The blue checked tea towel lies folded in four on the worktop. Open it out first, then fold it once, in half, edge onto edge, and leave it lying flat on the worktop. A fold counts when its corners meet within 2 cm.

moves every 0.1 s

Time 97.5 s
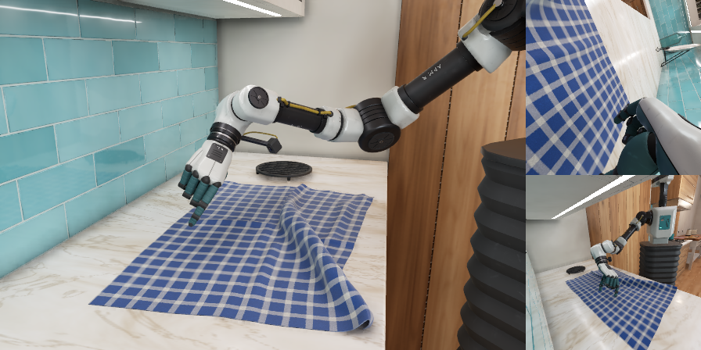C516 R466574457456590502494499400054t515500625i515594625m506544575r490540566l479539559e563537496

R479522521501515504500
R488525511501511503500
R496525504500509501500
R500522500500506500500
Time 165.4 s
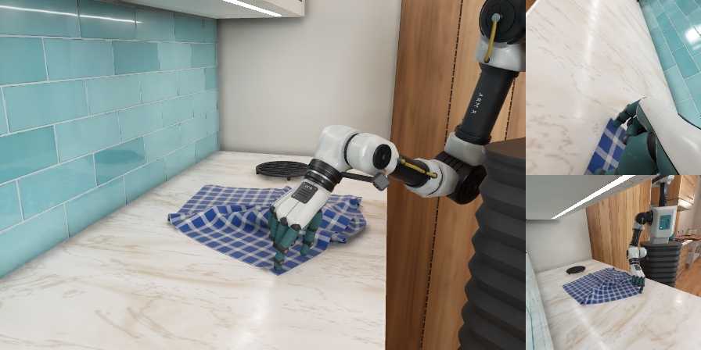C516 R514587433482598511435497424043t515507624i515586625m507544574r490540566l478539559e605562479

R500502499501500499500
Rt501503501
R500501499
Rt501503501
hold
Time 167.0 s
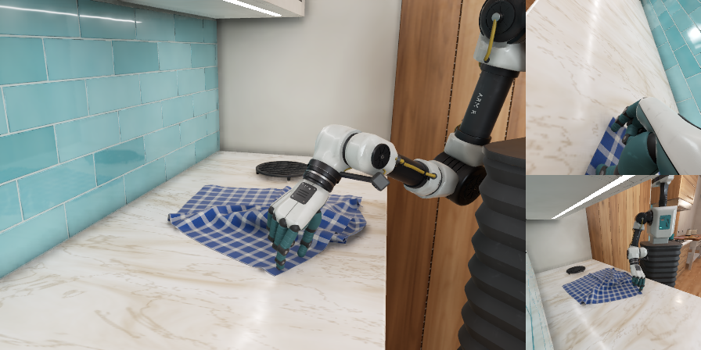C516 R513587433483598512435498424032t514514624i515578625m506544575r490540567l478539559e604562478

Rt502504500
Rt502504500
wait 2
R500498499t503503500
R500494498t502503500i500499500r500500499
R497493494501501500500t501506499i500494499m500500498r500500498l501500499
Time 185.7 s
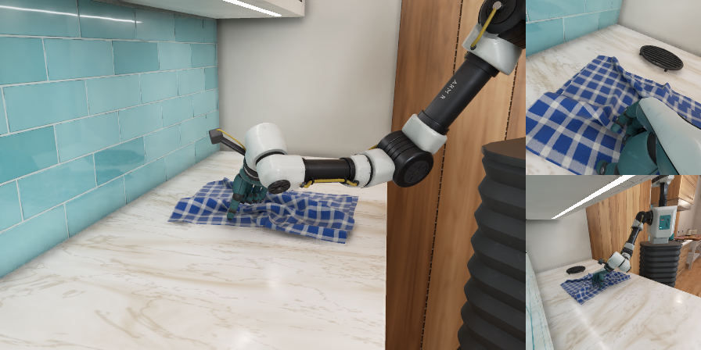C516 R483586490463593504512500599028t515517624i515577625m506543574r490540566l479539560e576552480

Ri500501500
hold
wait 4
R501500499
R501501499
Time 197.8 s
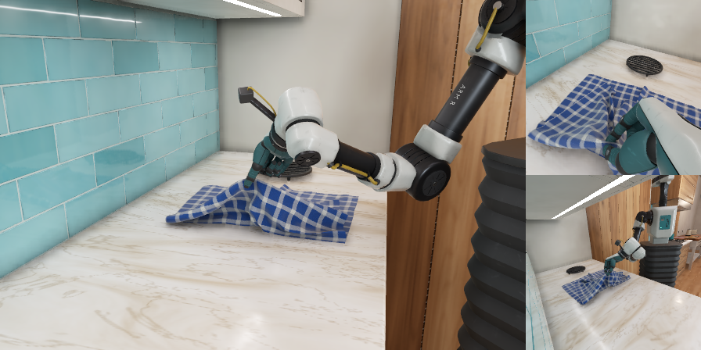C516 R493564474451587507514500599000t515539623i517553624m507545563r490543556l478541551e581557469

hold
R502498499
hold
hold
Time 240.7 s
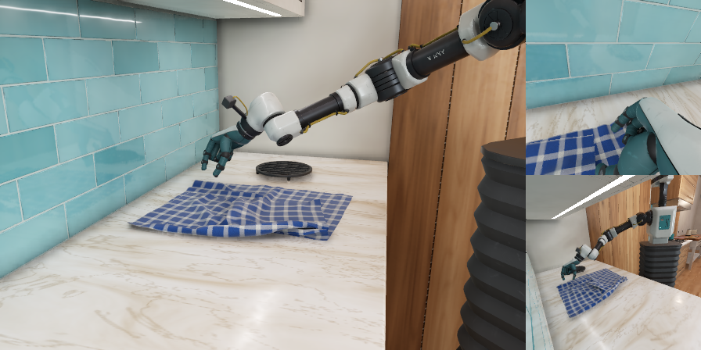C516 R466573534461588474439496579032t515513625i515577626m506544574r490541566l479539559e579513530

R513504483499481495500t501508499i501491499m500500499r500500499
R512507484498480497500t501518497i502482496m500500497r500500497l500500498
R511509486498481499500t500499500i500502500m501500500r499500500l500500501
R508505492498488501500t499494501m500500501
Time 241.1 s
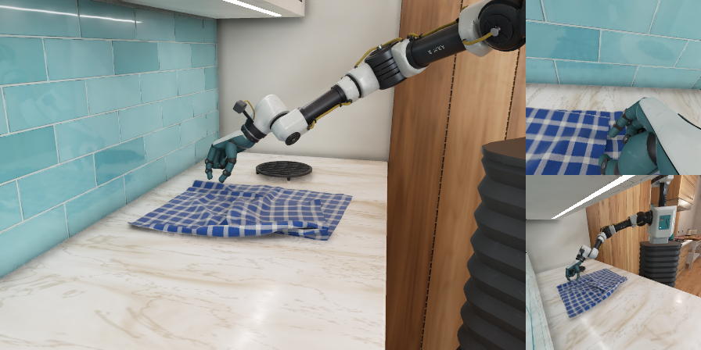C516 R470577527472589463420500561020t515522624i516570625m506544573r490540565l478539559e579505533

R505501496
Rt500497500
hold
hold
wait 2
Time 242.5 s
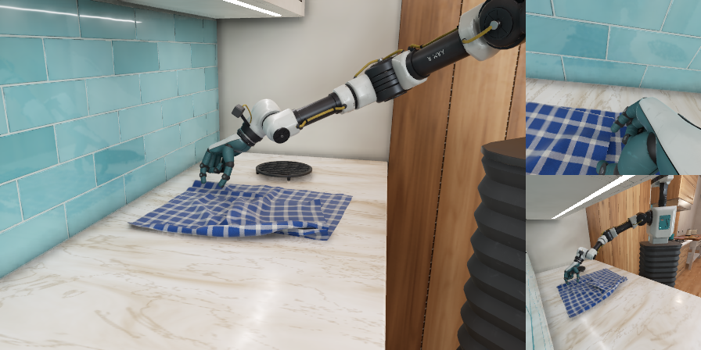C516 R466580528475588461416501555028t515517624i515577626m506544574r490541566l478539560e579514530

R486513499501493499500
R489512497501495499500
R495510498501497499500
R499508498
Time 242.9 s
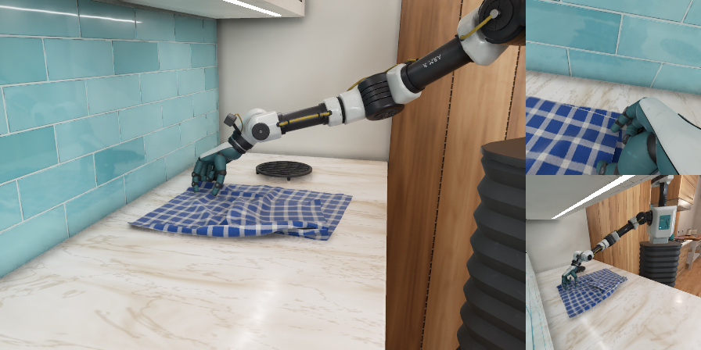C516 R462586528479589460413502549028t515517624i515577626m506544574r490541566l478539560e572523520

R501504499
R502502499
R502500500
hold
hold
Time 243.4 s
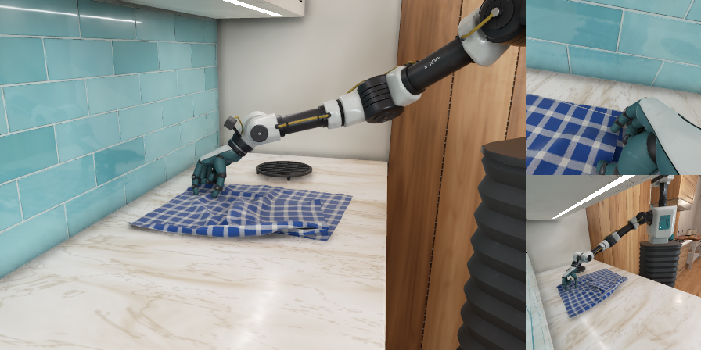C516 R462587528479589460413501549028t515517624i515576625m506544574r490541566l478539560e572525518

R502499499500500500500
hold
R502498499i499500500
hold
Rt500504500i500496500l501500499
Rt501511498i501489498m500500498r500500498l501500498
Rt501518497i502482497m500500497r500500497l501500497
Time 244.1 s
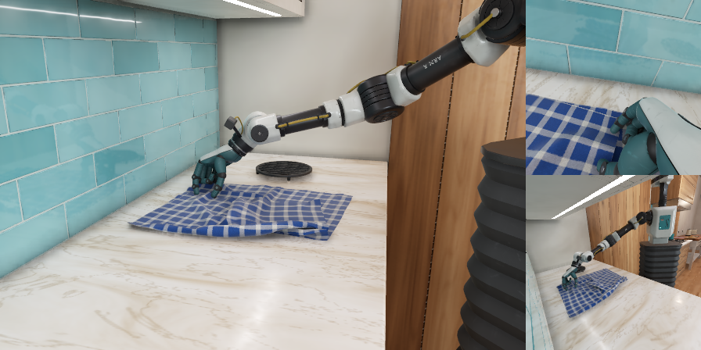C516 R462587528479589460413501549022t515521624i516572625m506544573r490541566l479539559e572525518

Rt501515497i501485497m500500497
Rt501511498i501489498m500500497r500500497l501500497
Rt499489503i498511503m500500502r500500502l500500502
Ri498514503m500499503r500500502l500500502
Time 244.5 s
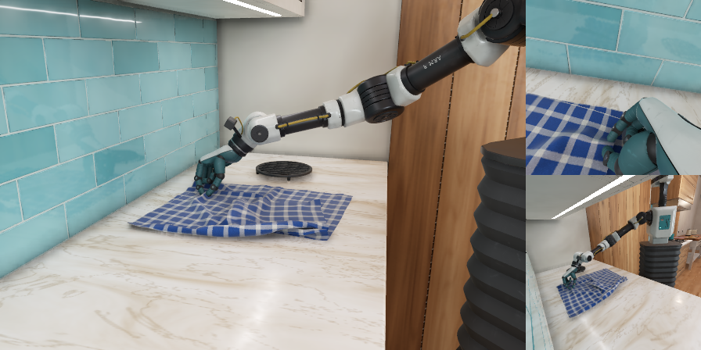C516 R462587528479589460413501549003t516534622i517559623m506544570r490540563l479539557e572525518

Rl500500503
Ri499506500m500500502r500500501
hold
Ri500503500
hold
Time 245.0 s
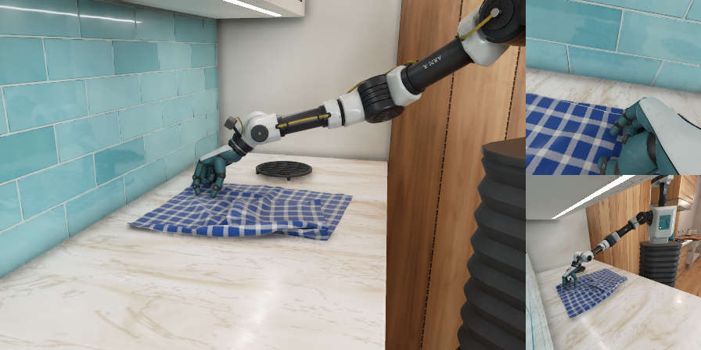C516 R462587528479589460413501549020t515522625i515571625m506543574r490540566l479539559e572525518

R502497498t500499500i499504501
R502494498
R501492499t500491500i499512500
R499492500500499500500i500509500
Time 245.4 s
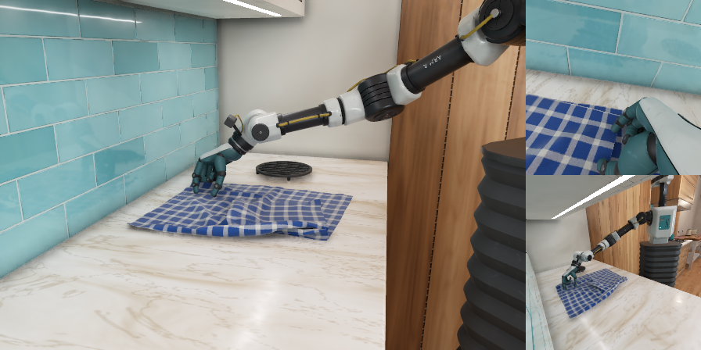C516 R462586528479589460413501549029t515518625i514580626m506543574r490540566l479539559e572524519

R499494500500498500500i500504500
R500495499
hold
R502498499
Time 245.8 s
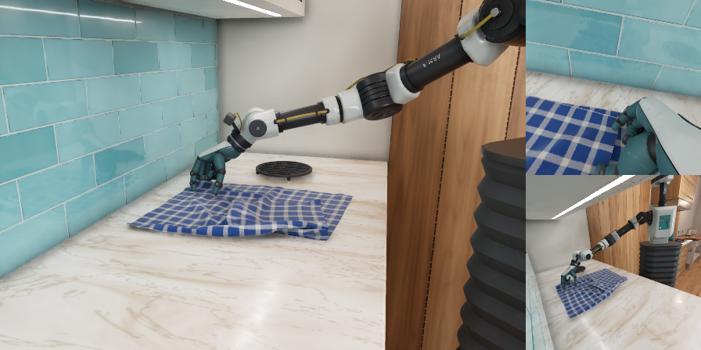C516 R462585529480589460412501547034t515513625i515581626m506543574r490540566l479539559e571523519

R502500499
R502502498
R502503498
R501503498
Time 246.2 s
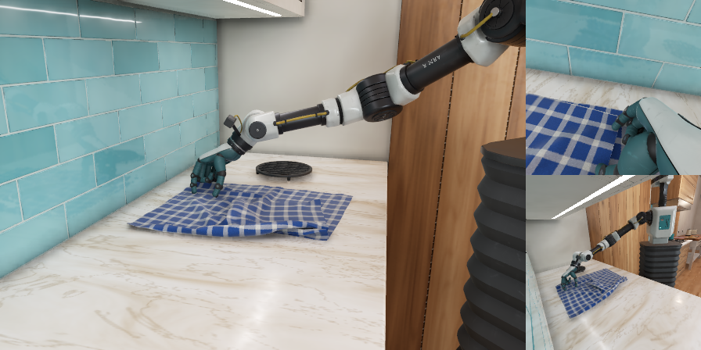C516 R462587529480589460412501547034t515513625i515581626m506543574r490540566l479539559e571524518

R501502499
R502501499
R503501498
R502501498i500500499
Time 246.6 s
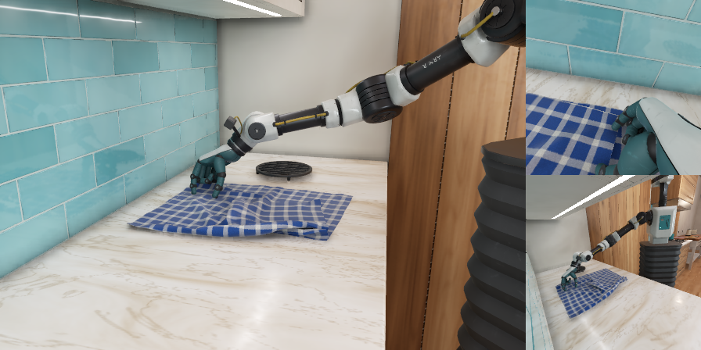C516 R462587529479589460412501547034t515513625i515581626m506543574r490540566l479539559e570525517

hold
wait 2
Ri500499500
Rt501510499i501490500m500500499r500500499l500500499
Rt501520496i502480497m500500497r500500497l500500497
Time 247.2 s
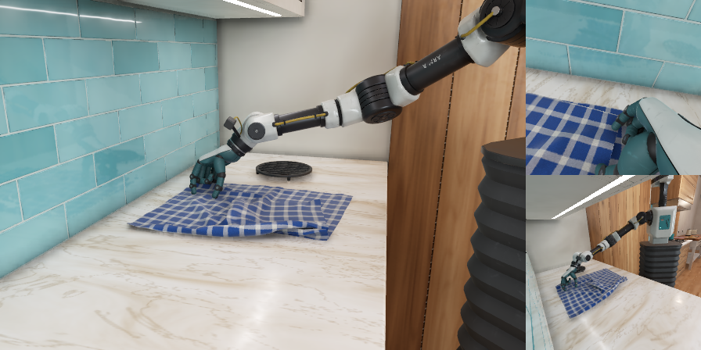C516 R461587529479589460412501547031t515515625i515579625m506543574r490540566l479539559e570525517

Rt502528494i503473494l501500497
R502500498500500500500t501520496i502482496m500500497r500500497
Rt500507499i500495499m500500497r500500497l501501498
Rt499498501i498503502m500500497l501501498
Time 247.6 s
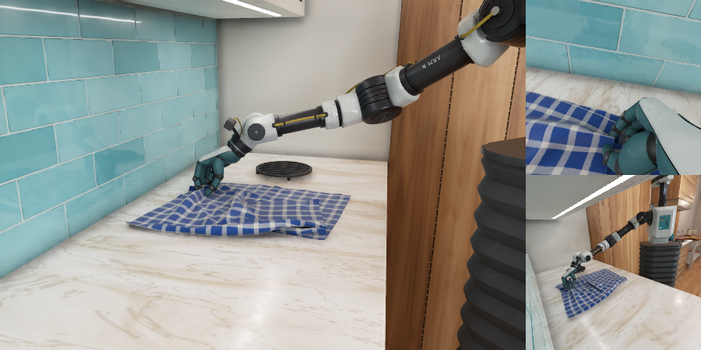C516 R461588529479589460412501547000t517537621i518556621m506543570r490540562l479539556e570525517

Rt499497502i498504503m500500497r500500497l500500498
Rt499496502l500500498
Rt499495502i499505502m500500501r500501500l501500500
Rt499491502i499510502m500500502r500500502l501499502
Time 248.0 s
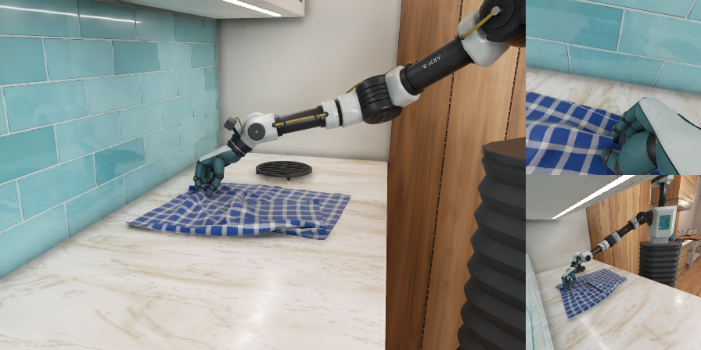C516 R462588529479589460412501547002t516534623i516559624m506543567r490540559l479540554e570525517

Rt499488502i499513502m500500502r500501505l500499506
R502499498t499489501i499512501m500500502
Rt499491501i499510501m500500502r500501503
Ri499508501m500500502r500500502
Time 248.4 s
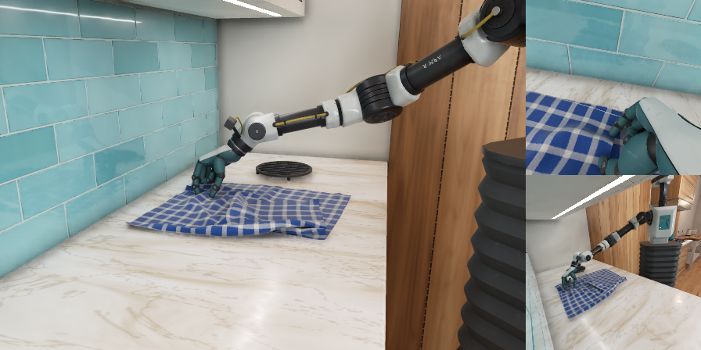C516 R462587529479589460412501547020t515522624i516570625m506543570r490541564l479539559e570525517

Rt500496500m500500502
Rt500502500i499503500m500500503r500499501
Rt500509499i500495499m500500502r500499500l500500499
Rt501517497i501487497m500500499r500500497l501501498
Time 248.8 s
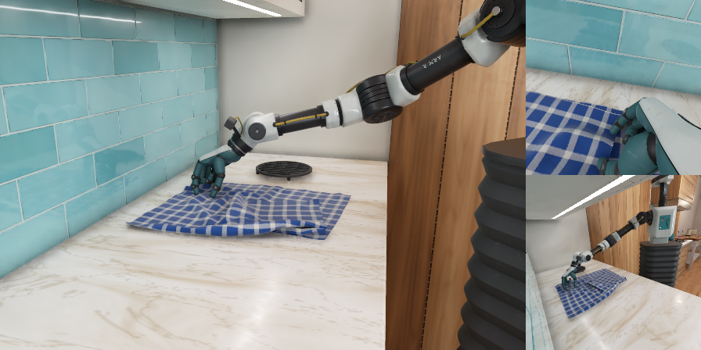C516 R462587529479589460412501547022t515521625i515572625m506543573r490540566l479539560e570525517

Rt501524493i502479494m500500497l501500497
Rt501520494i502482495m500500497r500500497l501500497
Rt500507498i501494499m500500497r500500497l500500498
Rt501501500i500500501m500500497r500500497l501500498
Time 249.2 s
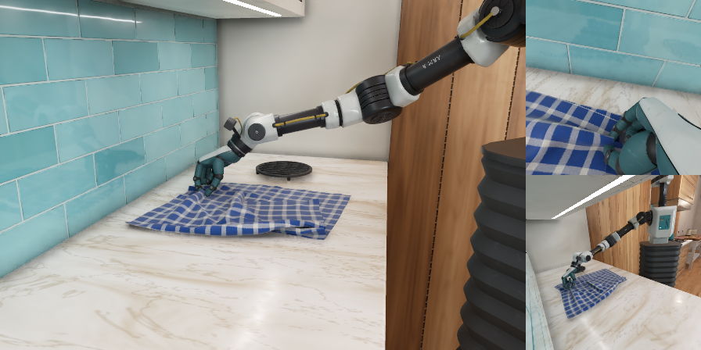C516 R462588529479589460412501547000t515539621i517557622m506543570r490540562l479539556e570525517

Rt500499501i499502501m500500497r500500497l500501498
Rt500498501i499502501r500500499l500500499
Rt499495502i499504502m500500502r500500502l500500502
Rt499492502i499505502m500500507r500500506l500499505
Rt499491502i499505502r499501504
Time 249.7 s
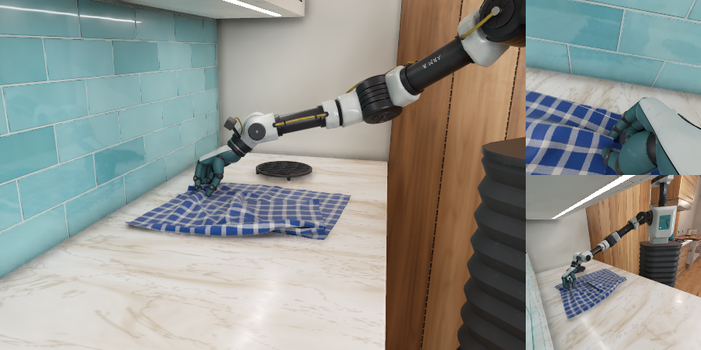C516 R462588529479589460412501547003t515534623i516561624m507543570r491540563l479539557e570525517

Rt500492502i499505502r499501503l500500503
Ri499505502r500500502
hold
Ri499504501
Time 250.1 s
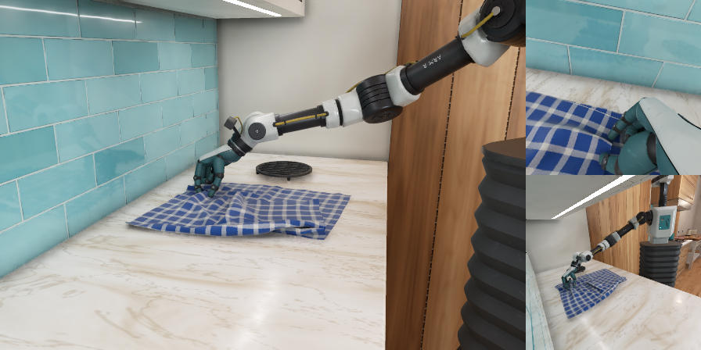C516 R462587529479589460412501547011t515527625i515563626m507543574r490540566l479539560e570525517

Rt499499500
Rt500506500i500498500
Rt500510498i501492498r500500499l500500499
Rt501517495i502485495m500500497r500500497l500500497
Rt501519493i503481493l501500497
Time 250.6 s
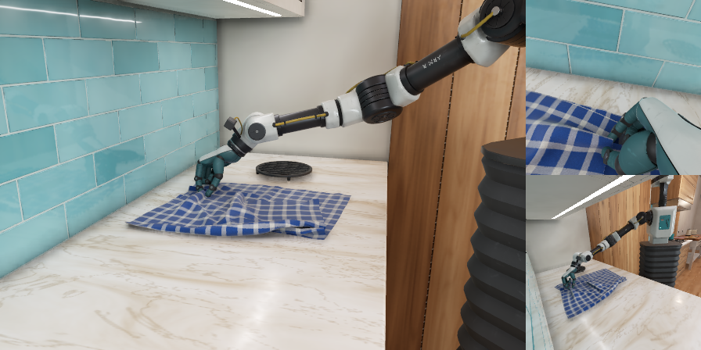C516 R462588529479589460412501547000t516536623i516555624m507543572r490540564l478539558e570525517

Rm500500497r500500497
Rm500500497r500500497l501501498
Rm500500497r500500497l501501498
Rm500500497r500500497l500500498
Rt502513495i502488495m500500497r500500497l500500498
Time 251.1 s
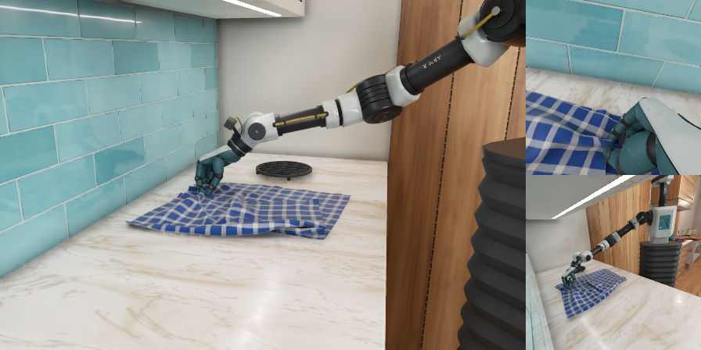C516 R462588529479589460412501547000t514538623i517554623m507543568r490540561l479540555e570525517

Rm500500497l500500498
Rm500500497r500501497l500501498
R502499499m500500497l500501498
R502497499m500501498
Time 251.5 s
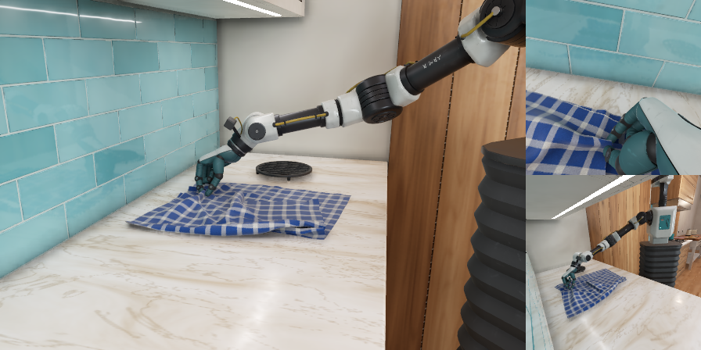C516 R462587529479589459412501547000t514538623i517554623m507544565r491541557l479541552e570525517

R502495499r499501499l500501499
R501493499m500501499
R501490499r499501499
R501487500r500502499
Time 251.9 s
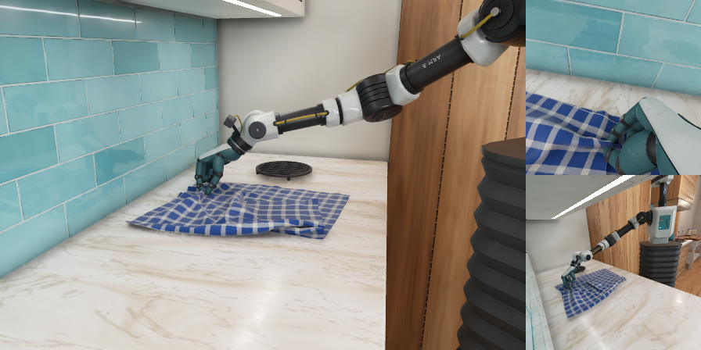C516 R462586529479589460412501548000t514538623i517553623m507545563r490542556l478542551e571524518

R500486501
R500487502
R500490502
R501493501
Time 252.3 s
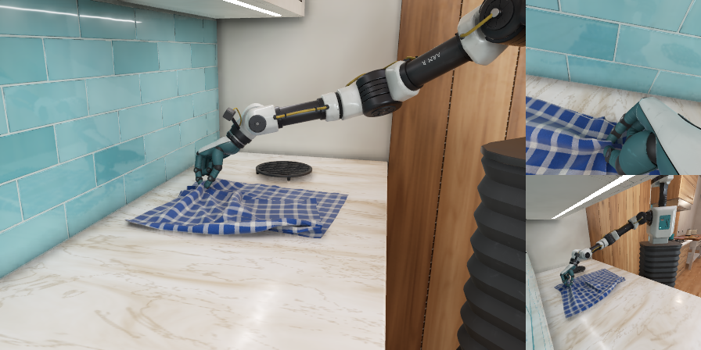C516 R461582530479589460412501547000t514538623i517553623m507545563r490543556l478542551e571521520

hold
hold
hold
hold
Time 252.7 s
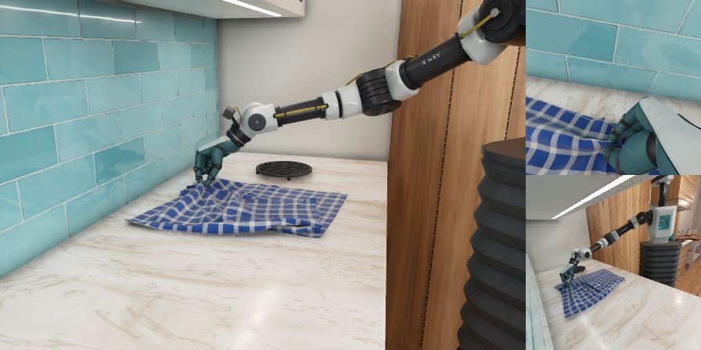C516 R461581530479589460412501547000t514538623i517553623m507545563r490543556l478542551e571521520

hold
R502500498
R501502499
R500504499
R499506499
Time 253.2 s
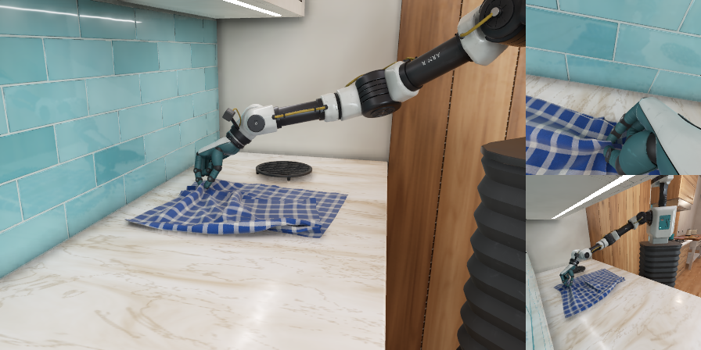C516 R461583530479589459412501547000t514538623i517553623m507545563r490543556l478542551e570522519

R499507499
R500507498
R500505498
R501504498
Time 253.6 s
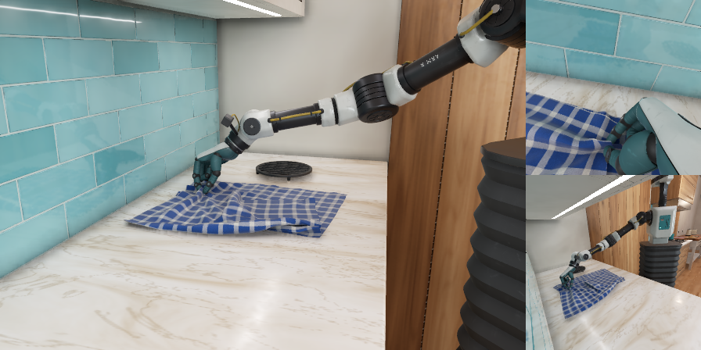C516 R460586530479589460412501547000t514538623i517553623m507545563r490543556l478542551e568524515

R501502498
R501501499t503513496
R500500500i502489496
R499500500t503512496
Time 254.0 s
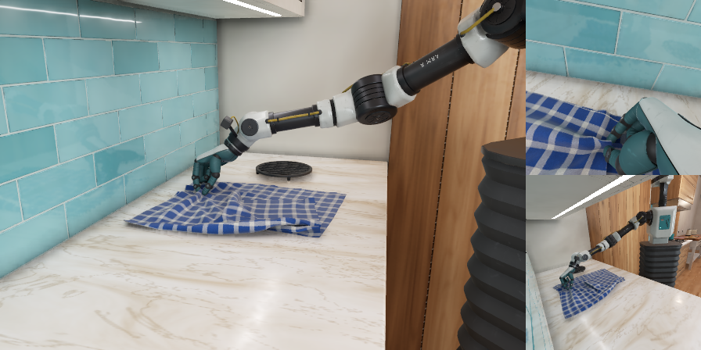C516 R459587530479589460412501547000t514538623i517553623m507545563r490543556l478542551e566525513

R498500500t502508498i501493498m500500502r500499502l500499501
R498500500t501499500i499504500m499500504r500499503l500499503
R498500500t501492501i498510501m499498508r500498508l501497506
R499499500t501492501i498511501m500499509r500499505l501498507
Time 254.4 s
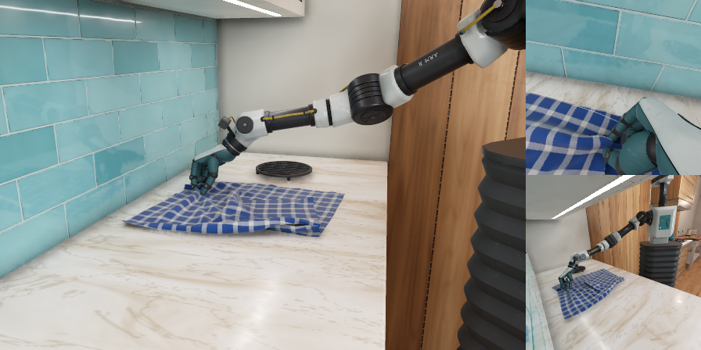C516 R458588531479589460412501547000t515535623i516557624m506544567r490542560l478540554e563524511

R500499499t500492501i499509501
Rt500494501i499508501m500500502r500500502
Ri499506502m500500501
Rt499500500i499504501r500499503
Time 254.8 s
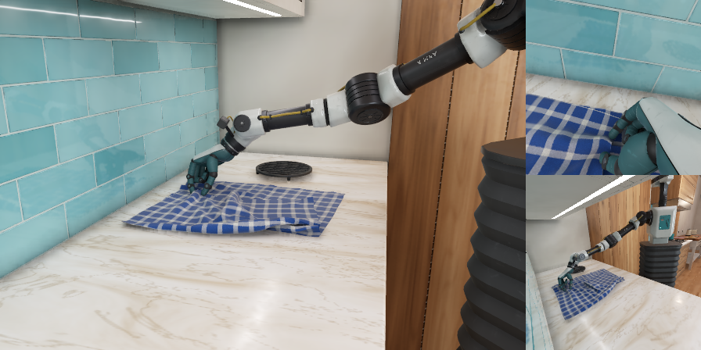C516 R457587532479589460412501547011t516528624i515565625m506543573r490541564l479539559e562524509

Rt500507499i500497500r500499501
Rt500512497i501491497m500500497r500500498l500500498
Rt501512497i501490497l501500497
Rt501507498i501495498m500500497r500500497
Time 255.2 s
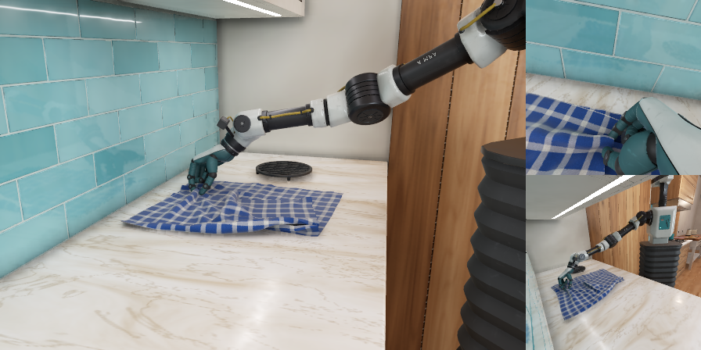C516 R457588532479589460412501547000t516536623i516558623m507543571r490541563l479539557e562524509

Rt500504499i500498500m500500497r500500497l501501497
Rt501509497i501493498m500500497
Rt501512496i502489497m500500497r500500497l500500498
Rt502513496i502489496m500500497l500500498
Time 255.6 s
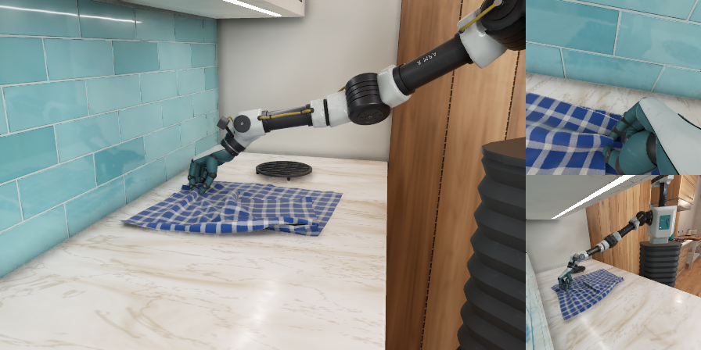C516 R457588532479589460412501547000t515538622i517556623m507544568r490541560l479540554e562524509

Rt502512496m500500497r500501497l500500498
R503496498t502513496i501491497m500500497l500501498
R503494498m500500497
R502494499i501490497m500501498r499501499l500501499
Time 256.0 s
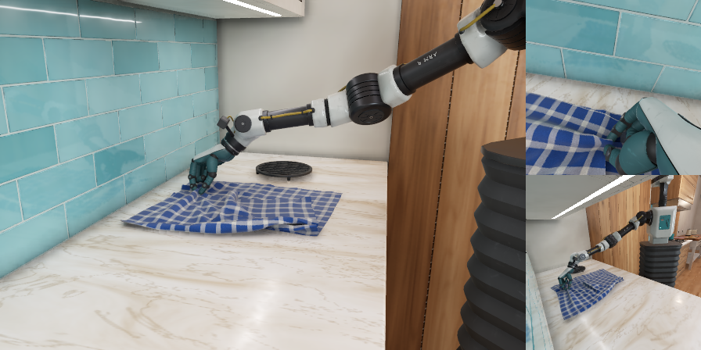C516 R457587531479589460412501547000t514540622i517556623m507544565r490541557l479540552e563524510

R502493499t503513496i502488496r499501499l500501499
Rt503514495
Ri502488495r500501499l500501499
Rt503515495i502487495
hold
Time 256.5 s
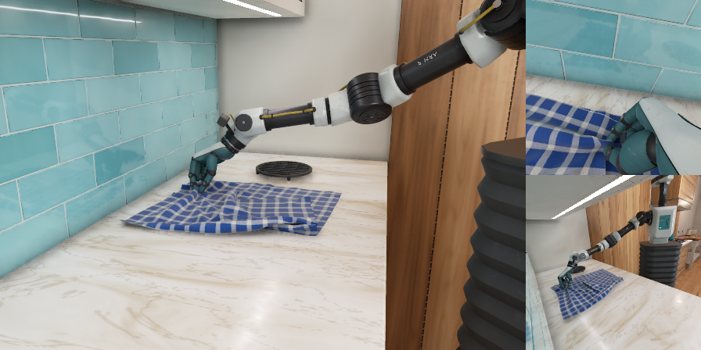C516 R457586532479589460412501548000t514540623i517555624m507545563r490543556l478542551e563524511

R502497498
Rt502515494
Ri501486494
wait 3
R502495498
R503493499
R503490500
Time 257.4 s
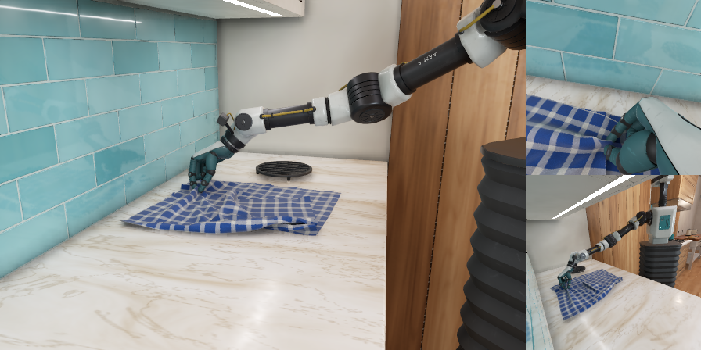C516 R457585532479589460412501548000t514540623i516555624m507545563r490543556l478542551e564523512

R503489501
R503487502
R504489502
hold
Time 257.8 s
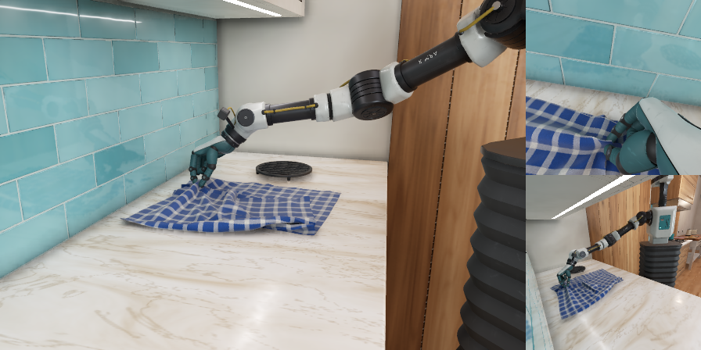C516 R457582533479589460412501548000t514540623i516555624m507545563r490543556l478542551e565522515

hold
hold
hold
R501499498
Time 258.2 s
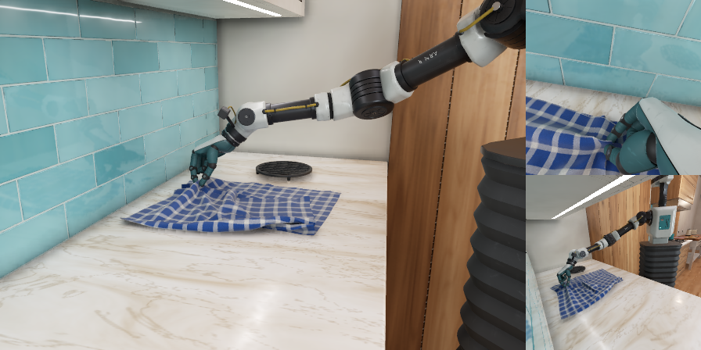C516 R458582533479589460412501547000t514540623i516555624m507545563r490543556l478542551e565522515

R501502499
R501506499
R501509498
R501509497
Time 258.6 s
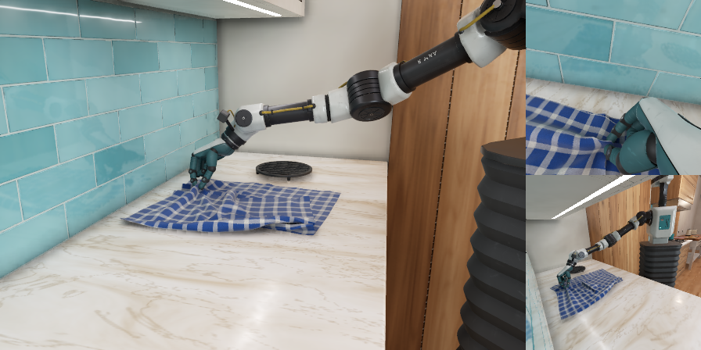C516 R457585533479589460412501547000t514540623i516555624m507545563r490543556l478542551e563523512

R501507497
R501504497
R502502498
R502500498t503511496i502490496m500500502r500499502l500499501
